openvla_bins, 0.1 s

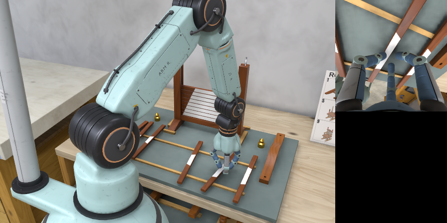R 205 198 1117, 3 87 50, 80 28 -54, 24, tips 0 -20 146, 17 10 146, -17 10 146. Base. Camera 787, -3 -86 -50

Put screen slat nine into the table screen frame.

127 129 129 128 128 128 44 128 128 128 128 128 128 128 128 128 128 128 128
